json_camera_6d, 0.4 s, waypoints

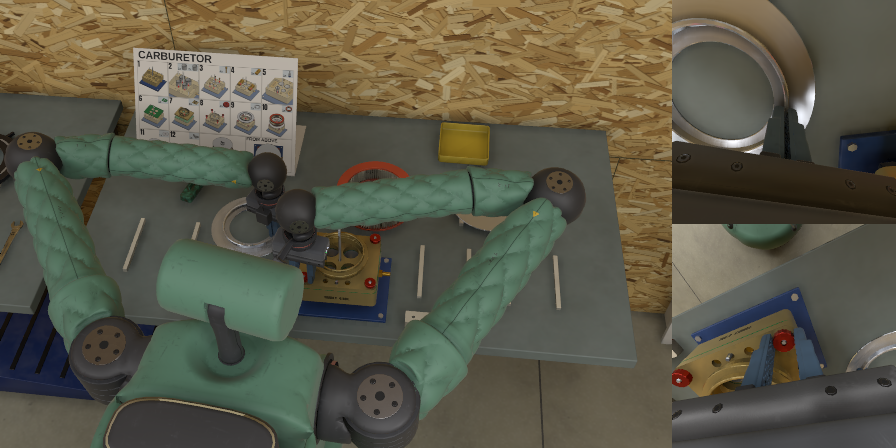R -70 111 1748, 2 65 76, -96 -21 21, 24. L -147 20 1956, 3 65 76, 88 34 -32, 3. Base. Camera 1512, -2 -65 -76
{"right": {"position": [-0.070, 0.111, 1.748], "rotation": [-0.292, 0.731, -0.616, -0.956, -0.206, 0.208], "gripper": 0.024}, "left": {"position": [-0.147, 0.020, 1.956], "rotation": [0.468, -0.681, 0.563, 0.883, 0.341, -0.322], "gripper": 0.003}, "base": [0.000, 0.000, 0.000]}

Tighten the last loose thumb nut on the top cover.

{"right": {"position": [-0.070, 0.111, 1.746], "rotation": [-0.926, 0.301, -0.227, -0.376, -0.697, 0.611], "gripper": 0.039}, "left": {"position": [-0.147, 0.020, 1.956], "rotation": [0.468, -0.680, 0.564, 0.883, 0.341, -0.321], "gripper": 0.000}, "base": [0.000, 0.000, 0.000]}
